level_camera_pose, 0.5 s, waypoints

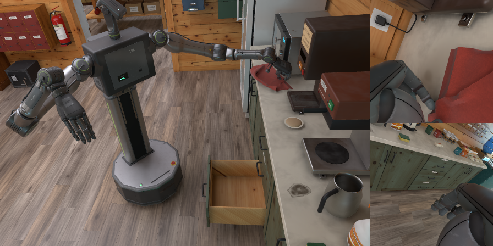R -490 701 874, 0 100 0, 63 0 -78, 114, tips 18 -13 147, 25 124 148, 5 125 149, -15 125 145, -33 123 122. L 592 1030 1686, 12 90 41, -94 -3 35, 7, tips 18 -38 147, 18 -74 148, 8 -52 86, -12 -48 77, -26 -47 70. Camera 1947, -6 63 78, 100 10 0
R377675468500600500563500422114t500500500i500500500m500500500r500500500l500500500 L648757672512590541406497535007t500500500i500500500m500500500r500500500l500500500

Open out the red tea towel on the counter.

R378675468500600500563500422114 L647758672511590541406496535000t501494499i502508499m500500492r500499493l501498494
